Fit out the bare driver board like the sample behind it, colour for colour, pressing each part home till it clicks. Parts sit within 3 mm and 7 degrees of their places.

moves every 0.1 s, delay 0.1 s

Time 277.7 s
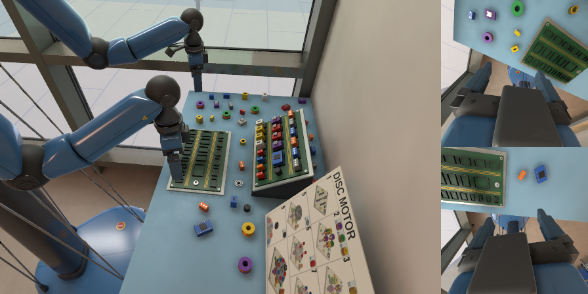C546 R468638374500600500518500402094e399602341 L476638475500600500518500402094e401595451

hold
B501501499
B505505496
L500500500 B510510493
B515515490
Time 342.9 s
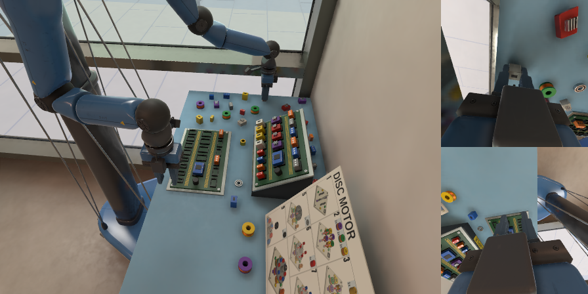C546 R462648366500600500401500511030e390598400 L551683516500600500490500400025e480589502

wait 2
L500495500
L500491500
L499486500
L499482500
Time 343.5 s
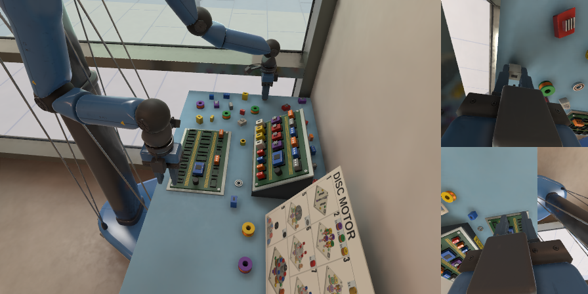C546 R462648366500600500401500511030e390598400 L551681516500600500490500400025e479590502

L496479497500502500500
L491479492500506501500
L483482486500509501500
L477487481500512500500
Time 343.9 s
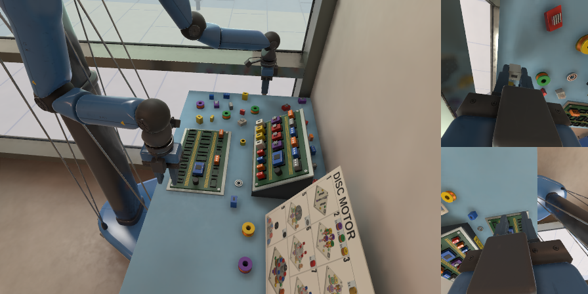C546 R462648366500600500401500511030e390598400 L549672514500600500486500401025e473594501

L472493478500514500500
L469497477500515500500
L469499478500516500500
L469500478500516500500
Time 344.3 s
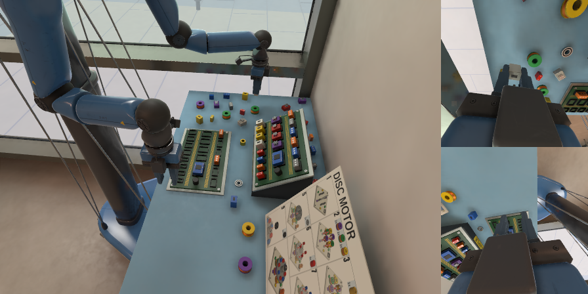C546 R462648366500600500401500511030e390598400 L538668505501600500467500406025e459600496

R500500500 L470500479500516500500
L471500480500517501500
L472500480499517501500
L473501480499517500500
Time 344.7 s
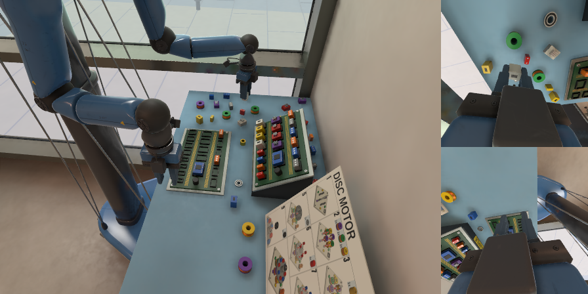C546 R462648366500600500401500511030e390598400 L524668496500600500444501417025e444603493

L473501480500516500500
L473500480500516500500
L473500480499517500500
L474500481499517500500
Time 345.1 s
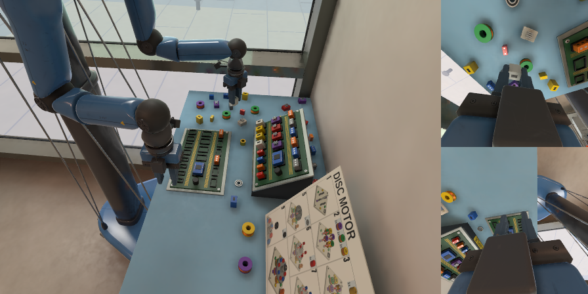C546 R462648366500600500401500511030e390598400 L512668487501600500425501434025e433604493

L475500481500516500500
L474500480500516501500
L473500479499517501500
L472499479499517500500
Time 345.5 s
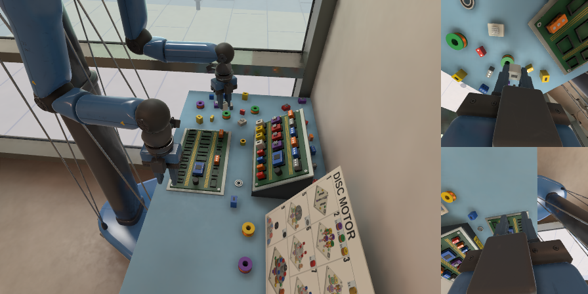C546 R462648366500600500401500511030e390598400 L501668478500600500411500455025e423604495

L472498479500516500500
L471499479500516500500
L471500479499515500500
L472500480499514501500
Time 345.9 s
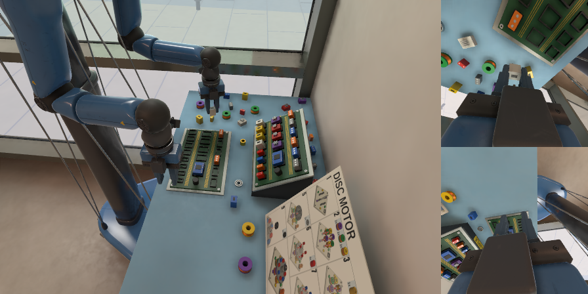C546 R462648366500600500401500511030e390598400 L488668469500600500402500479025e415603500

L475502481499512501500
L477504483499511500500
L479506485500509500500
L482507486500508500500
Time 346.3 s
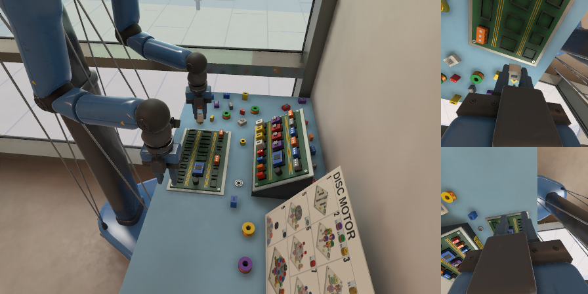C546 R462648366500600500401500511030e390598400 L477669461500600499400500498025e412601506

L485510489499507501500
L489511491499505501500
L494511494500503500500
L497510497500502500500
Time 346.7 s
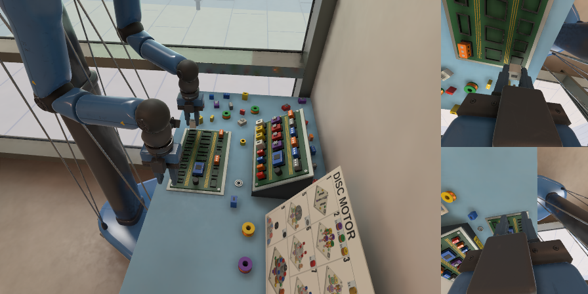C546 R462648366500600500401500511030e390598400 L470673455500600499400500509025e413601510

L499509499
L500507500
hold
hold
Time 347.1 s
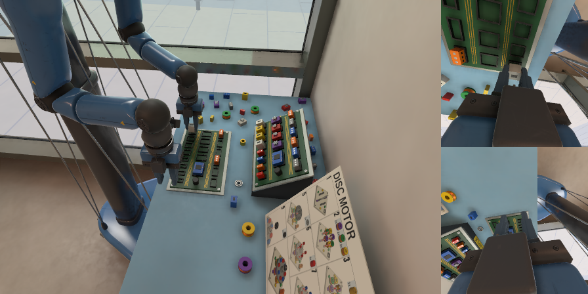C546 R462648366500600500401500511030e390598400 L470677455500600499401500511025e414601510

hold
L500501501
L501502501
L500503500
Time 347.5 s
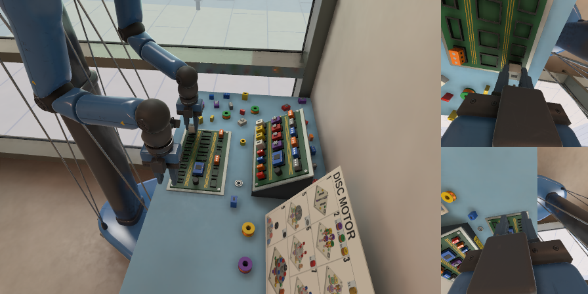C546 R462648366500600500401500511030e390598400 L470678455500600499401500511025e414601509

L500502500
L501502500
L501502500
L501503500
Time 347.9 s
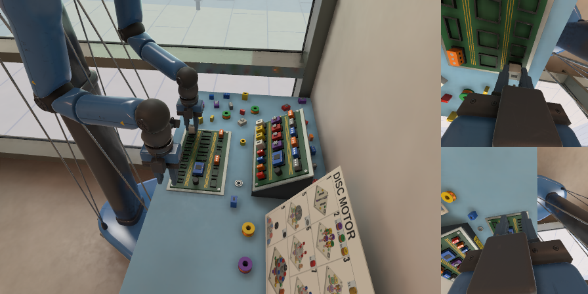C546 R462648366500600500401500511030e390598400 L470678455499600499401499511025e414601509

L501503500
L501503500
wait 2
L501503500
hold
L501504500
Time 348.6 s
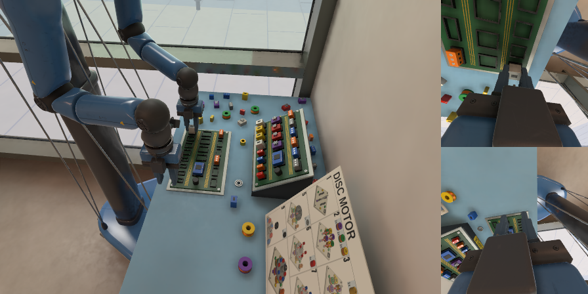C546 R462648366500600500401500511030e390598400 L470679455499600499401499511025e414601509

L501505500
L501506500
L501505500
L501505500
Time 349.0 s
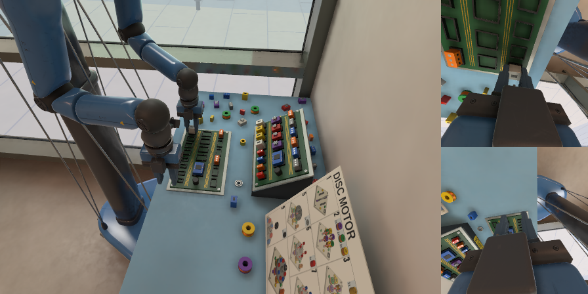C546 R462648366500600500401500511030e390598400 L470680455499600499401499511025e414601509

L501506500
hold
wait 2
L501505500
L501504501
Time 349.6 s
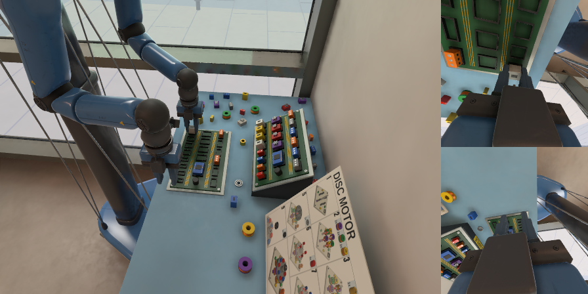C546 R462648366500600500401500511030e390598400 L470680455500600499401500510025e414601509

L501502501
L501501500
L501500500
L500499500
hold
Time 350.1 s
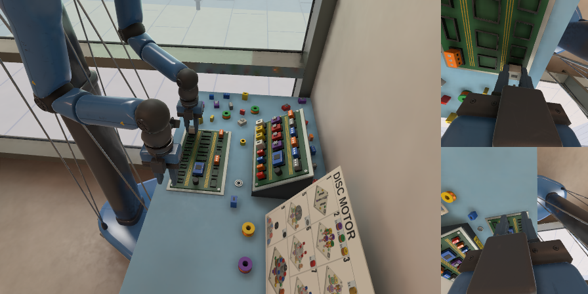C546 R462648366500600500401500511030e390598400 L470680455499600499401499511025e414601509

hold
L501498500500500500515
L501498500500500500507
hold
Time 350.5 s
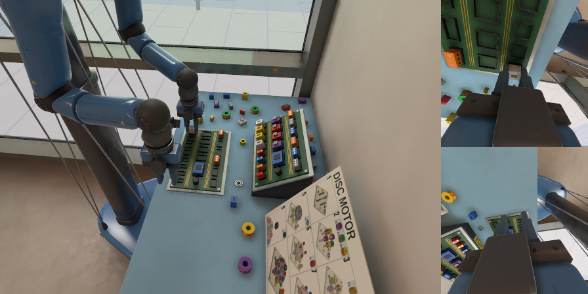C546 R462648366500600500401500511030e390598400 L470680455499600499401499511025e414601509

L500499501
hold
hold
hold
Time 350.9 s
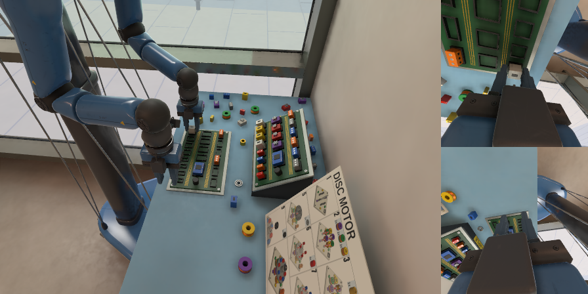C546 R462648366500600500401500511030e390598400 L470679455500600499401500510032e414601509

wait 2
L500496500
L500491500
L500486500
L502482502
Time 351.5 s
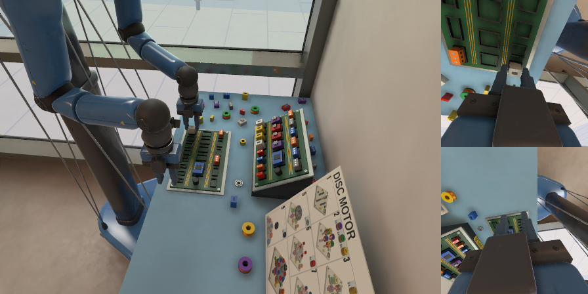C546 R462648366500600500401500511030e390598400 L470677455500600499401500511032e414601509

L509483510500499500500
L515487518500498500500
L521492524501496500500
L526495526501496500500
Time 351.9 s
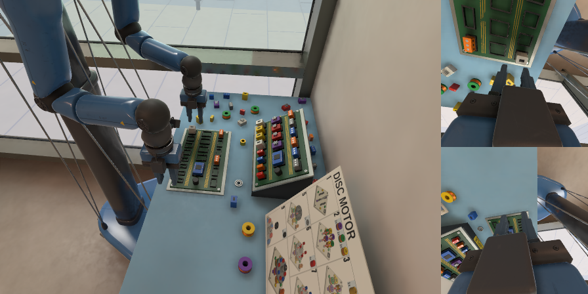C546 R462648366500600500401500511030e390598400 L475670460500600499400500508032e411601508

L528498528500496500500
L528500530500495500500
L527500530501494499500
L525501529502494499500
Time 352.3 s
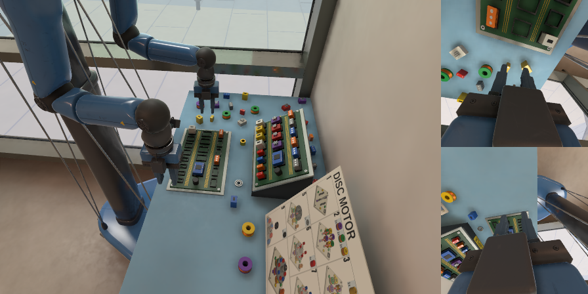C546 R462648366500600500401500511030e390598400 L487669473499600498400499501032e411602500

L526500530501495500500
L528500531501495500500
L528502529501495499500
L526504527501495499500
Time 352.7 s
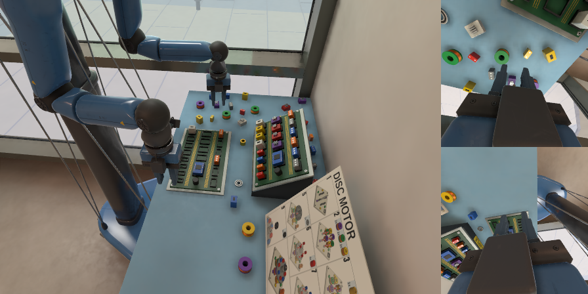C546 R462648366500600500401500511030e390598400 L498670486500600499400500493032e418603494

L523506525501496500500
L521508522501496500500
L517510518
L513513515501498500500
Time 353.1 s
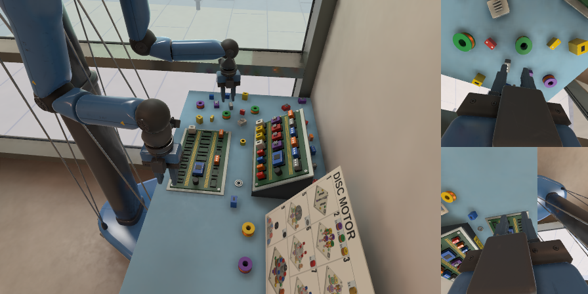C546 R462648366500600500401500511030e390598400 L508673497500600500401500486032e428604493

L508516509500498500500
L504516504500498499500
L500515501
L499513500
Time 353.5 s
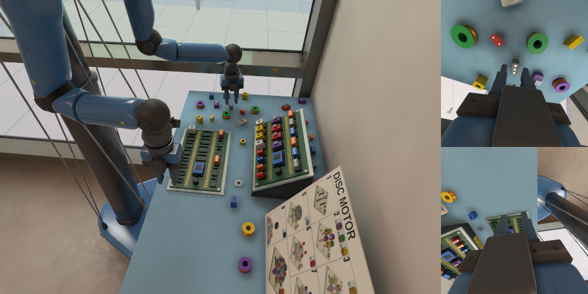C546 R462648366500600500401500511030e390598400 L511680500500600500401500484032e433604493

L500510500
L500506500
L500503500
hold
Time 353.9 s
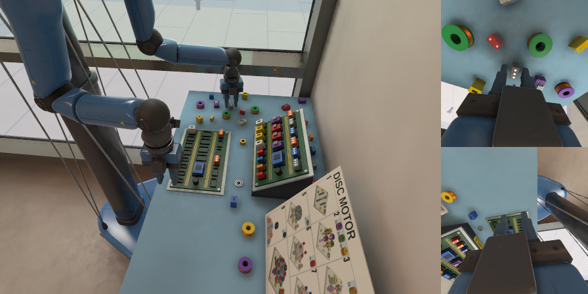C546 R462648366500600500401500511030e390598400 L511684500500600500401500484032e434604493

hold
hold
L500500500500500500468
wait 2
L500499500
hold
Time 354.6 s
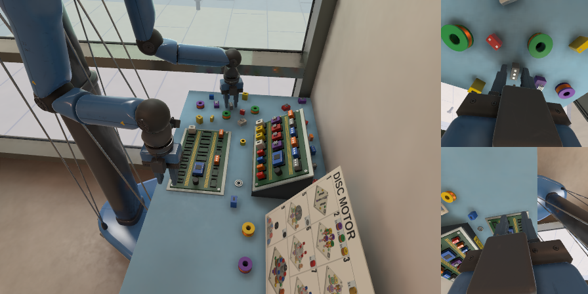C546 R462648366500600500401500511030e390598400 L511684500500600500401500484028e434604493

hold
hold
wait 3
L500496500
L500490499
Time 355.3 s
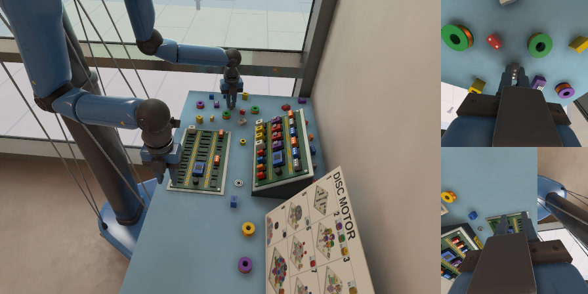C546 R462648366500600500401500511030e390598400 L511684500500600500401500484015e434604493

L500485499
L500482499
L498480492500501500500
L496480482500502501500
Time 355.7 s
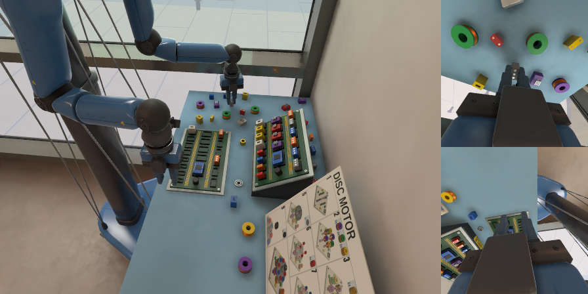C546 R462648366500600500401500511030e390598400 L511678500500600500401500484015e432604493

L494485473500503501500
L494491466500504500500
L493495463500504500500
L492498462499505500500
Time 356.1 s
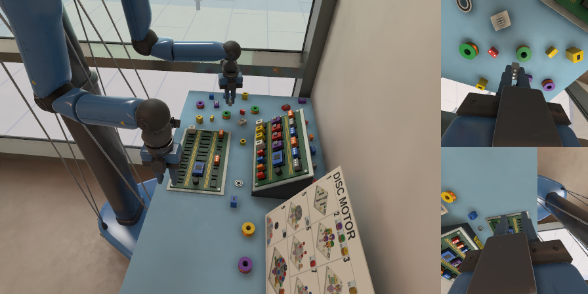C546 R462648366500600500401500511030e390598400 L509671489500600501401500488015e429604493

L492500461499505500500
L492500460499505500500
L492499461499505500500
L492499462499505500500
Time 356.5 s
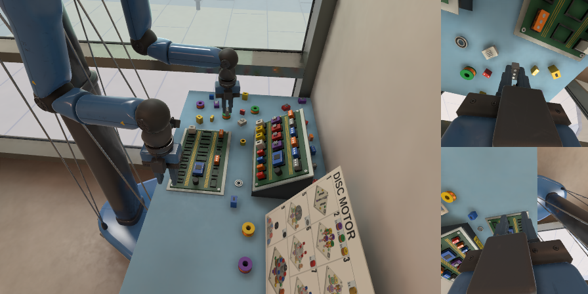C546 R462648366500600500401500511030e390598400 L505671472500600501400500496015e429604494

L493500463500505501500
L493501465500505501500
L494502468499504500500
L494503470499503500500
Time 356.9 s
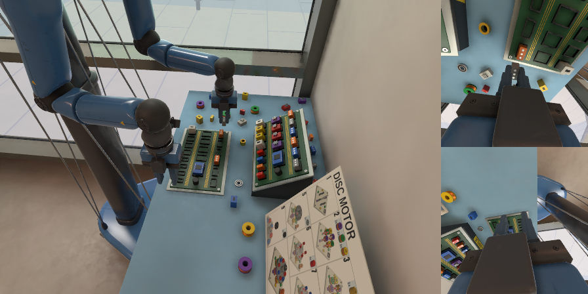C546 R462648366500600500401500511030e390598400 L502671455500600501400500503015e432604492

L495503473499503500500
L496503476
L496506481500502500500
L497508485500502500500
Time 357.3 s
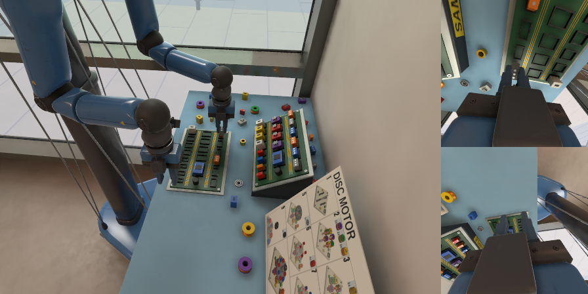C546 R462648366500600500401500511030e390598400 L500672443500600500400500507015e435604490

L498509490
L498510495
L499509498
L500507500
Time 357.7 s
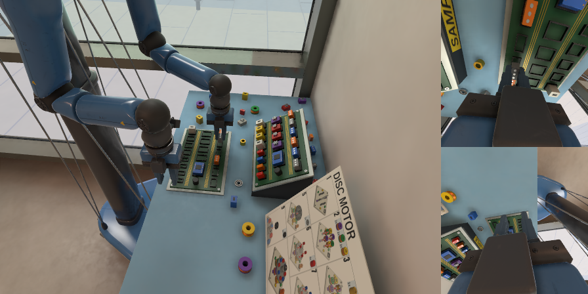C546 R462648366500600500401500511030e390598400 L498676439500600500400500509015e437604488

hold
hold
hold
hold
L499502499
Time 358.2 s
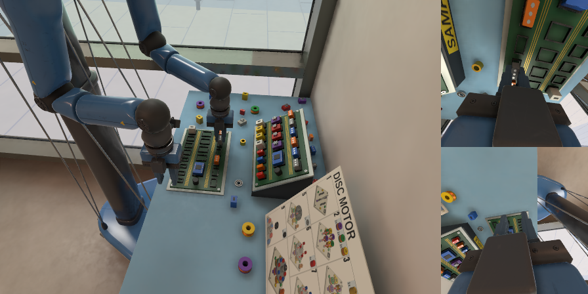C546 R462648366500600500401500511030e390598400 L498678439500600500400500509015e437604488

L498503498
L498502499
L500502499
hold
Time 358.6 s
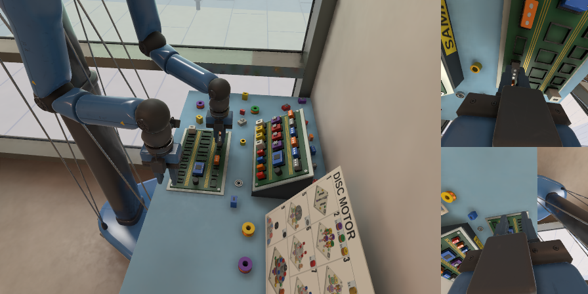C546 R462648366500600500401500511030e390598400 L498679438500600500400500509015e437604488

L500502500
L500503500
L500503500
hold
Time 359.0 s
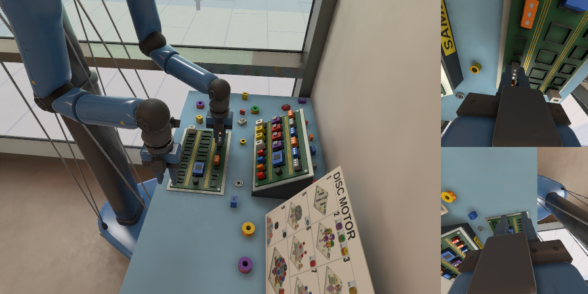C546 R462648366500600500401500511030e390598400 L498680438500600500400500509015e438604488

hold
L500503500
L500505500
L500505500
L500505500
L500505500
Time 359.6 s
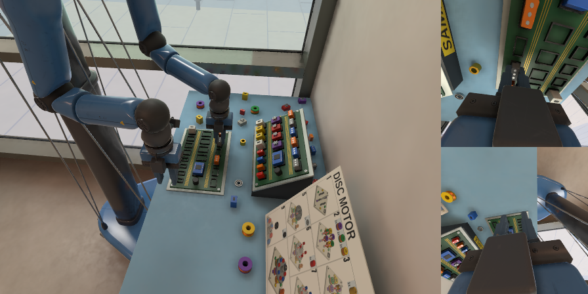C546 R462648366500600500401500511030e390598400 L498680438500600500400500509015e438604487

L500506499
L500506499
L500507499
hold
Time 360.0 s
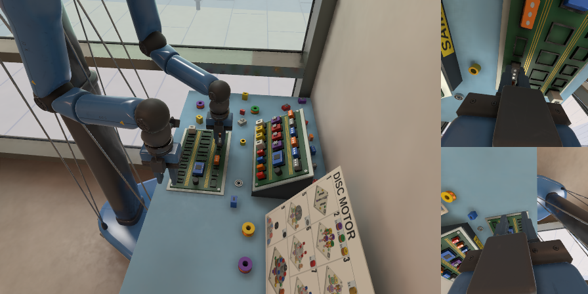C546 R462648366500600500401500511030e390598400 L498681438500600500400500509015e438604487

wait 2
L500506500
L500504500
L500503499
L500502499
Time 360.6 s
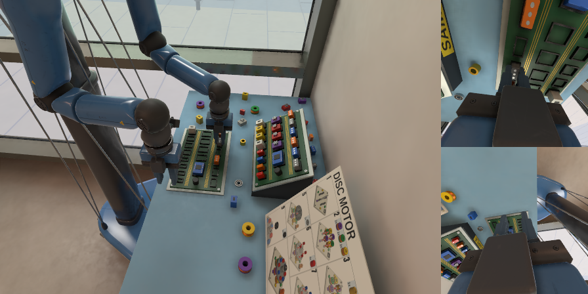C546 R462648366500600500401500511030e390598400 L498681438500600500400500509015e438604487

L500500499
L500499499
hold
hold
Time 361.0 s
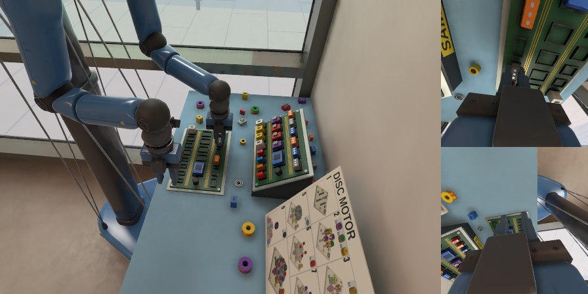C546 R462648366500600500401500511030e390598400 L498681438500600500400500509015e438604487

L500499499500501500521
hold
hold
hold
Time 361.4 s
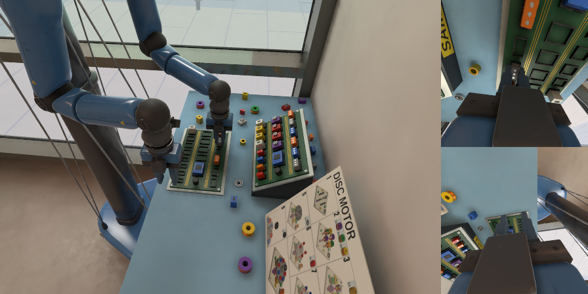C546 R462648366500600500401500511030e390598400 L498681438500600501400500510015e438604487

hold
hold
hold
hold
L500496501
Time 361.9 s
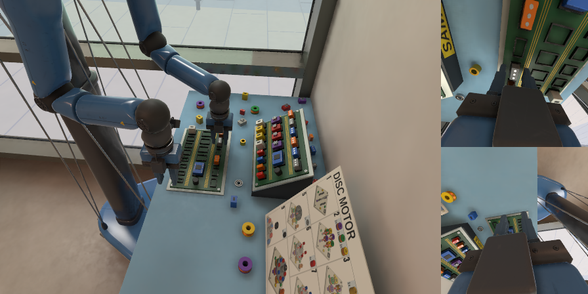C546 R462648366500600500401500511030e390598400 L498681438500600500400500510036e438604487

L500491501
L500486501
L500483502500499500500
L500483510
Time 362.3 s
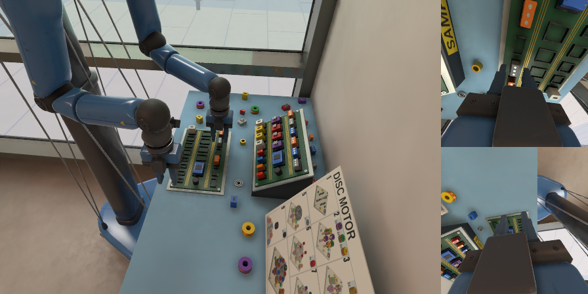C546 R462648366500600500401500511030e390598400 L498677438500600500400500510036e437604488

L499486521500499500500
L497490530500498500500
L497492535500497500500
L497495538500497500500
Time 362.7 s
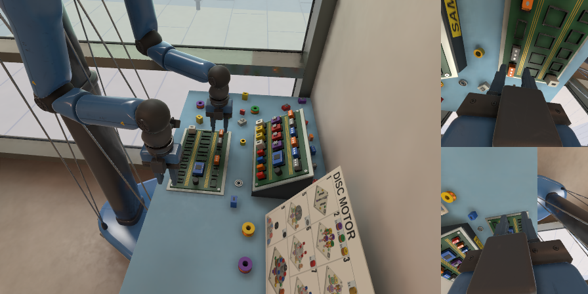C546 R462648366500600500401500511030e390598400 L497671446500600500400500508036e432604492

L498498539500498500500
L498500539500498500500
L498501538501497500500
L498501538501496500500
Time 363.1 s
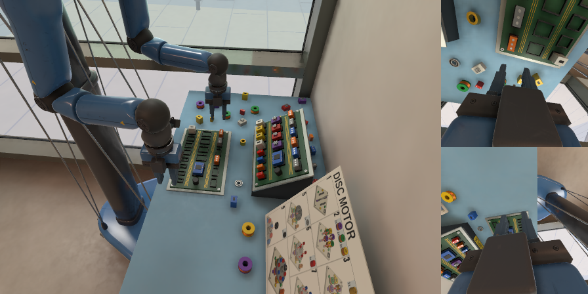C546 R462648366500600500401500511030e390598400 L496669464500600499400500504036e424604496

L499500538501496500500
L499500537501497500500
L498500537500497500500
L498502537500497500500
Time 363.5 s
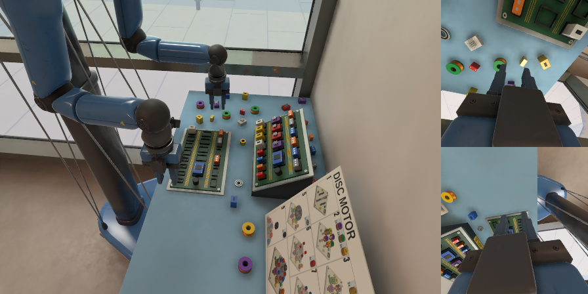C546 R462648366500600500401500511030e390598400 L496669480500600500400500498036e418603496

L500504535501498499500
L500507531501498500500
L499510527501498500500
L499513522501498500500
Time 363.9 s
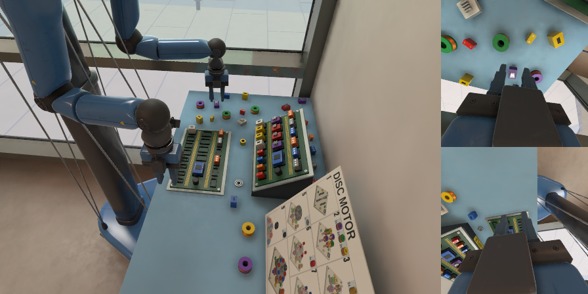C546 R462648366500600500401500511030e390598400 L495671495500600499400500494036e416603492

L499515518
L499516512501499500500
L499516506
L500515502
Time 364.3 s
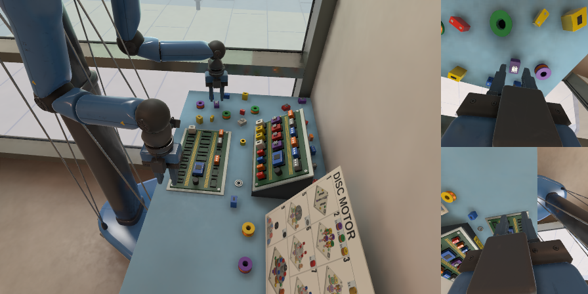C546 R462648366500600500401500511030e390598400 L494678503500600500400500492036e417603491

L500512501
L500509501
L500507501
hold
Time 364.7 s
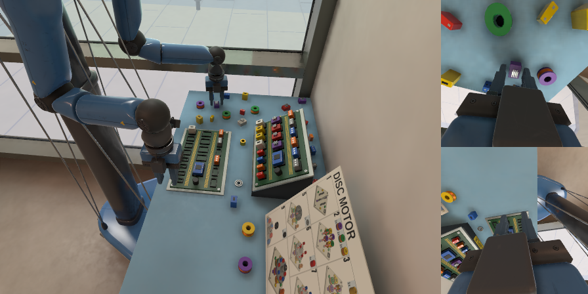C546 R462648366500600500401500511030e390598400 L494683504500600500400500492036e418603491

L500501500
hold
hold
L500499500500499500464
hold
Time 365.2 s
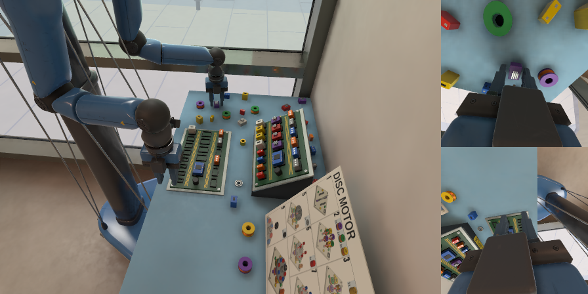C546 R462648366500600500401500511030e390598400 L494684504500600500400500492036e419603491

L500500500
hold
hold
hold
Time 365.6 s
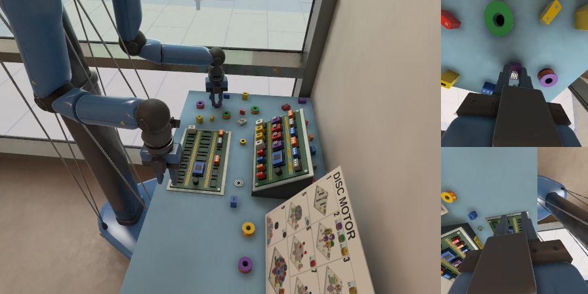C546 R462648366500600500401500511030e390598400 L494684504500600500400500491023e419603491

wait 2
L500496500
L500490500
L500485500
L499482499500499500500
